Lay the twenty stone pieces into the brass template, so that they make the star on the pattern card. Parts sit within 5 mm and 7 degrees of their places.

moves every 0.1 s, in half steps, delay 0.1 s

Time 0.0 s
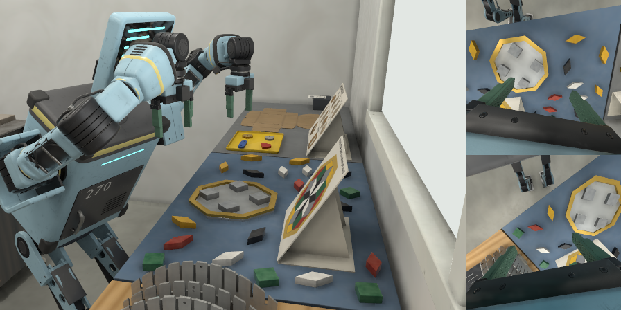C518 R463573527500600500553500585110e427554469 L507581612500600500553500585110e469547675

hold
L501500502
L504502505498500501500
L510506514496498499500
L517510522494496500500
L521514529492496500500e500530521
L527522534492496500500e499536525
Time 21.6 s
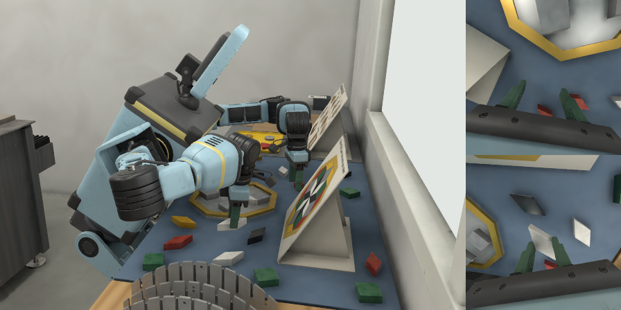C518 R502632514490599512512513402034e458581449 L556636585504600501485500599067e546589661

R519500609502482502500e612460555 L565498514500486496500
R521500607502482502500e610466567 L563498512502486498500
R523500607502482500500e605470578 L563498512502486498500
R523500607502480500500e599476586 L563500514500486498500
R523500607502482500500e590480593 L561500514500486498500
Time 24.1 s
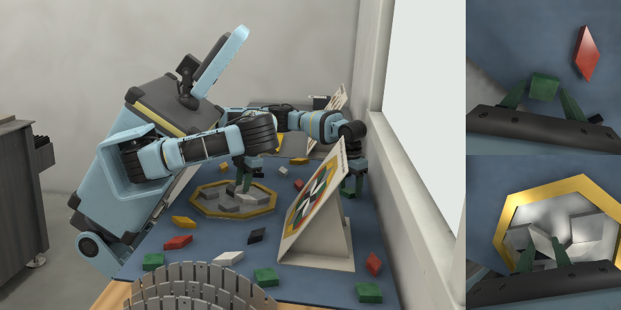C518 R510642592485599506555514418034e517570513 L604645595507600504452500588067e547594649

hold
L500500500500500500473
hold
R500500500
hold
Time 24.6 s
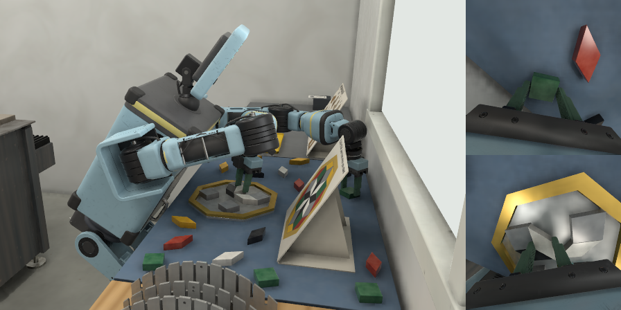C518 R510642591485599506555513418034e517570513 L604645595507600504452500588049e547594649

hold
hold
R500500500500500500515 L500500500500500500490
R500500500500500500508
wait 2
R500496500 L500494500
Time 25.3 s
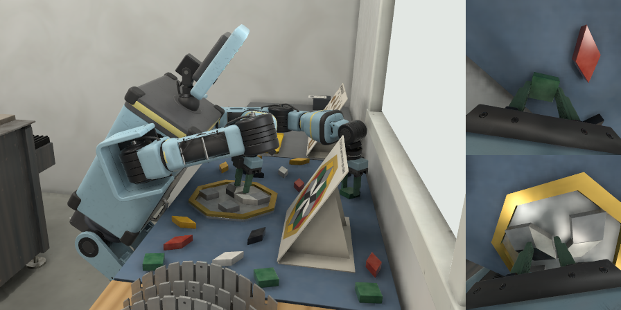C518 R510642591485599506555514418042e517571513 L604645595507600504452500588048e547594649

R500478500 L498470500
R500462496500500500511 L496444500e496462504
R497468476500498498500 L480438501500504498500e501462514
R495484452500496498500 L460450500500510500500e498478534
R493494426500494498500 L442470498500514500500e499488544
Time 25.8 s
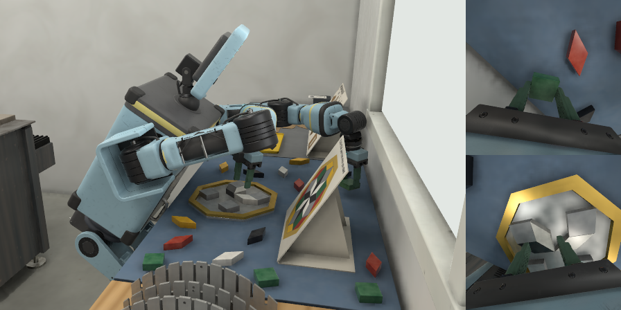C518 R509636589486599506556513418053e516568510 L602636595508600504453500588048e547588650

R492498408498492496500 L426486499500518500500e497492552
R490500400498490496500 L418496497500520502500
R490502400498490496500 L418500499500520502500
R490504398498490496500e442506409 L418502499500520502500
R490500398498492496500 L416500499500520502500
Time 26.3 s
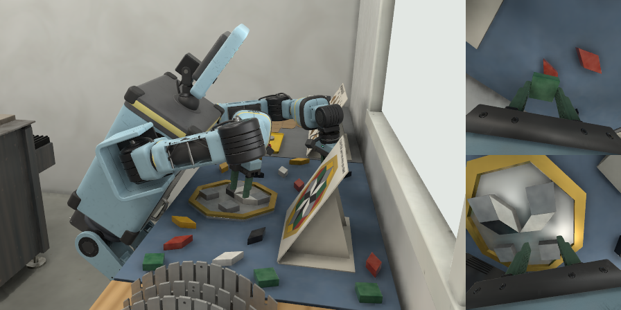C518 R507636565489599504562511422053e506568487 L583632595509600503468500595048e546587663

R490498400498492496500 L416498499500520502500e496498526
R490500402498492496500 L416500499500520502500e495494522
R492502400498490496500 L418500499500520502500
R492500398498490494500 L418500501500520502500
R492500398498492494500e400530436 L418500501502520502500
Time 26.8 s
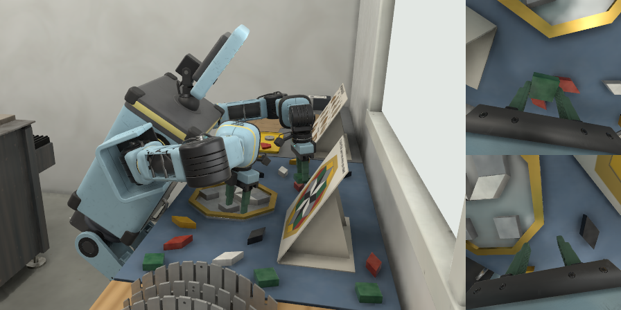C518 R505636538493600503569507428053e485573463 L560632595509600501487501599048e545586670

R492500398498492496500e399530448 L416500499502520500500
R492500400498492496500e397534456 L416500497500520500500
R492502398498490496500e396538464 L416500499500520502500
R490500398498490496500 L418500499500520502500
R490502404498492496500 L422502499500518500500
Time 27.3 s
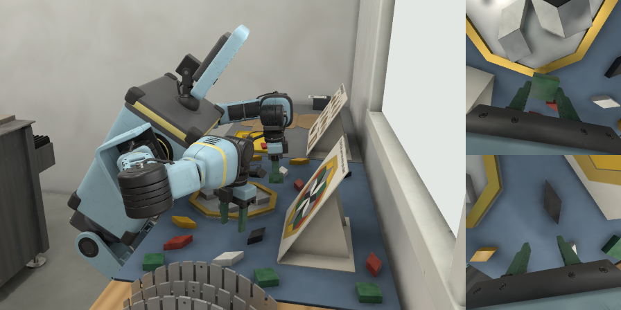C518 R502636510497600501575503434053e456583449 L537632595509600500506500600048e545586670

R493510420498494496500 L434514498500516502500
R494518440498496496500 L452524499500512502500e503508486
R498514466498498498500 L474520502e502504494
L492508500500502500500e500498496
L500500500
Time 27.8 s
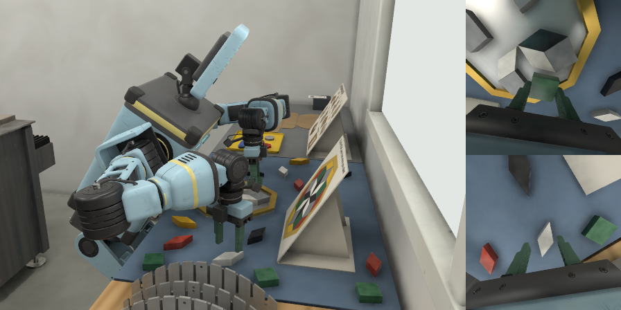C518 R500639491500600501578500438053e437591446 L521636594509600498518500598048e545587667

R502500500
hold
hold
R502514500 L502506498
R502528498500502500500 L502512496500502500500
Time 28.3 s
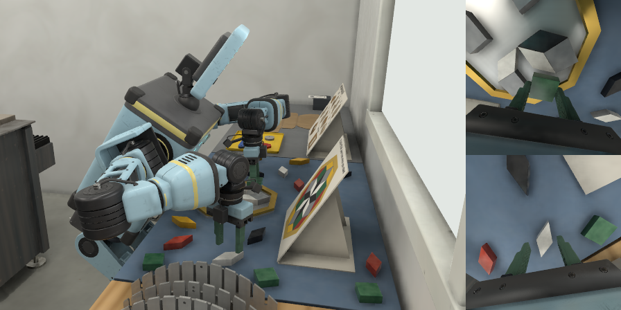C518 R500639491500600500578500438053e438591446 L522636594509600498519500598048e545587667

R502532498 L498520492
R502524500 L494524492
R500514502 L494526496
R500506500500500500473 L498522502
L500514502
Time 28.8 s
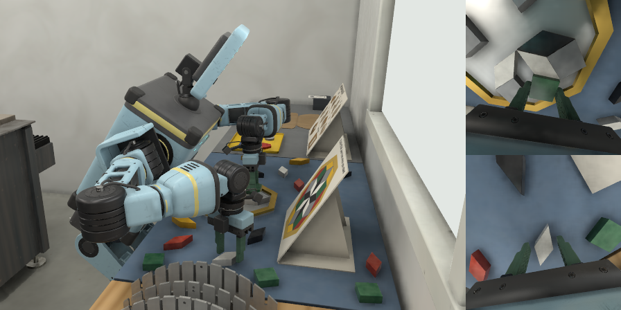C518 R501645491500600500578500437053e438593446 L521642593509600499520500598048e546590665

L500506502
hold
L500500500
R500500500500500500490 L500500500500500500514
L500500500500500500508
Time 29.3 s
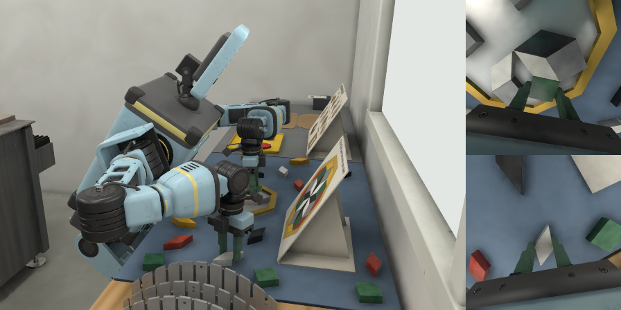C518 R501646490500600500578500437033e438593446 L521643593509600498520500598049e546591665

hold
hold
R500494500 L500496500
R500470500 L500474500
R500446504 L504452500500498500496
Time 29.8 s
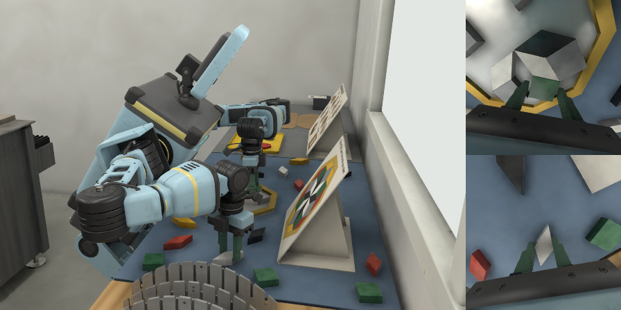C518 R501644491500600500578500437033e438593446 L521642593509600499520500598056e546591665

R506442526500496500500 L520462501500492500500
R511452551500492500500 L538484504500486502500
R515472577500486500500e573454512 L559494506500480504500
R516488595500482500500e589452517 L573498508500474504500
R512494603500482500500e600452526 L579500507500470502500
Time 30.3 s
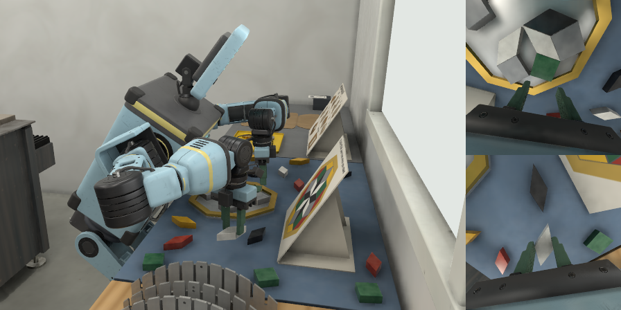C518 R503633504500600500583500444033e448585447 L531635594507600500507500600052e545588668

R509498610500482500500 L580500505500470502500
R507500610500482500500 L578500505500470502500
R503500610502482500500 L579500507500470502500
R497500608502482500500e600460568 L579500507498472502500e500498504
R491500609502482500500e595460578 L577500507498472502500e500496500
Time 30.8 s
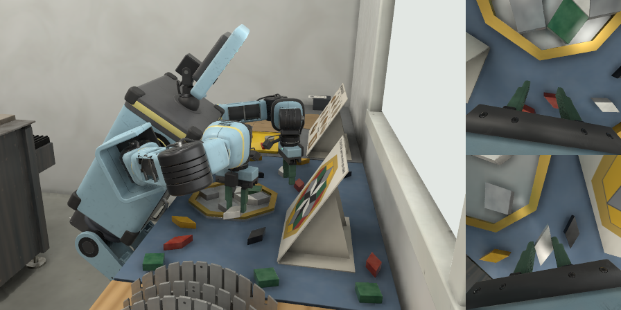C518 R505632533500600499591499459033e478573459 L553635596504600501479499598052e545589671

R485500609502482500500e592466589 L579500507498470502500e504498496
R483502607502482500500e584472595 L579500507498470502500
R478500606502482500500e574474602 L579500507500472502500
R476500602502484500500e563478604 L574502505500472500500
R477514584502486500500e550490591 L562512504498476500500
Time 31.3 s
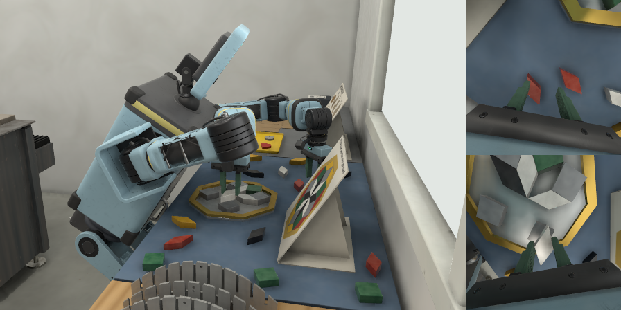C518 R500632562500600499597499475033e502564484 L574636598500600501453499588052e545589669

R482524563502488502500e538504570 L546520503498484500500
R490518535 L526516500500492500500
R497506510
hold
hold
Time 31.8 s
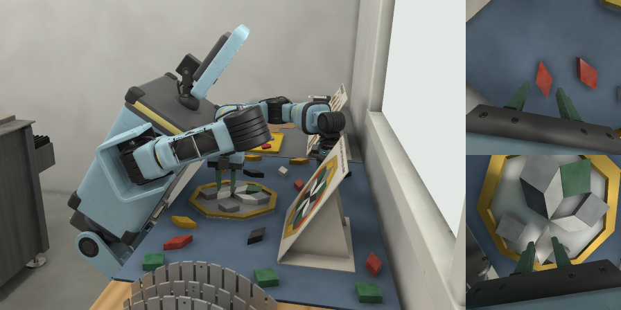C518 R496636573500600500598500481033e510563500 L583639598499600500444499583052e546590666

R502506502 L498512498500496498500
R504512502 L494524494
R502520500 L494528496500498500500
R502526498 L496524498
R502526498 L500516500
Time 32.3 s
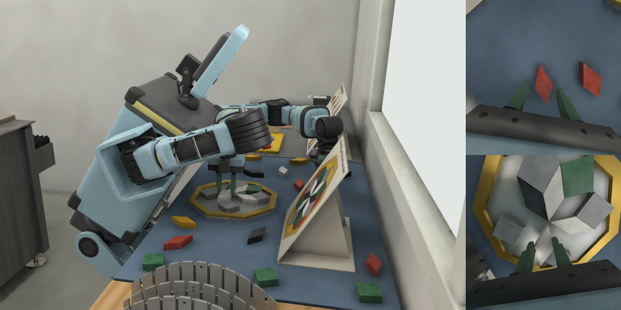C518 R497639573499600500598501481033e511565500 L582643598500600500442500581052e546592666

R502522498 L500506500498500500473
R502514498
R502506498 L500500500
R500502498500500498500
hold
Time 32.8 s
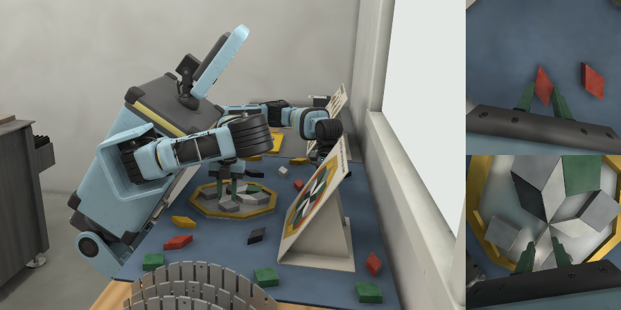C518 R497644573500600500598500481033e513568500 L582645598500600500442501581033e546594666

hold
R500502500500500500514
R500502500500500500508
hold
hold
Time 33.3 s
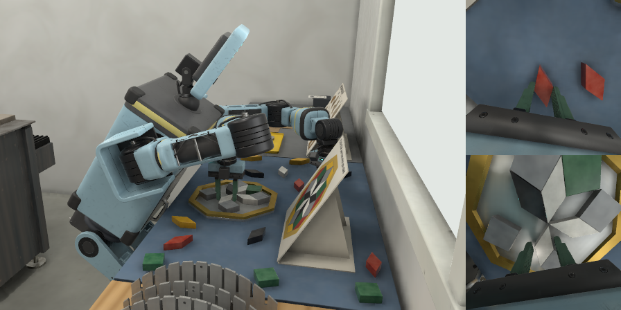C518 R497644573500600500598500481041e513568500 L582645598500600500442500581033e546594666

R500494500 L500496500
R500472500 L500472500
R502452498 L498444498500502500500
R507462484500502500500e478476475 L486440499500516500500
R514482465500504500500 L472454504502530500500
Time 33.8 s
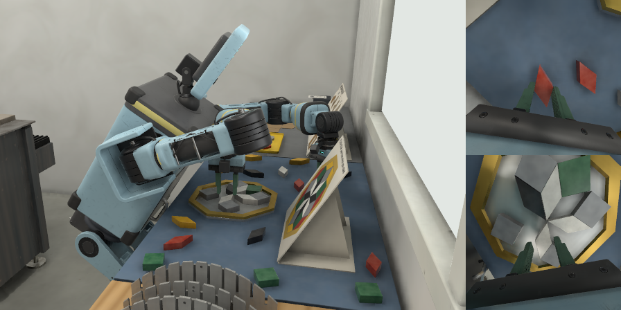C518 R498637573501600500598500481041e511565499 L581637598500600499444501583033e546591666

R519492445500506502500 L460472506502536500500
R522492431500508500500 L448490507500538500500e494492528
R521490425500510500500 L444500507500538502500
R519488425500510500500 L442500506500538502500
R517490423498508500500 L444500507500538502500
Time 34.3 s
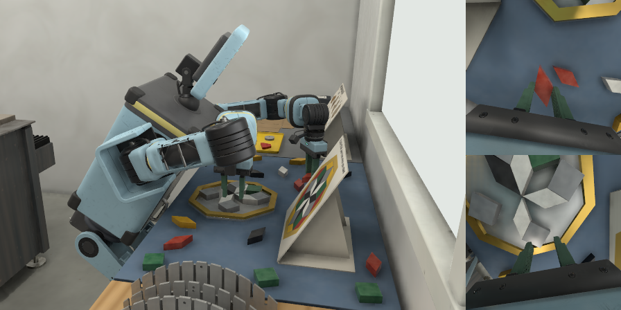C518 R503634555500600501597500474041e501566481 L569632599500600500476500597033e545588671

R515492421498508500500e438514434 L444500507500538500500
R513490425500510500500e434512440 L444500507500536500500
R511488425500510500500 L442500508500538502500
R509490423498510500500 L444500507500538502500
R507490421498508500500 L444500507500538500500
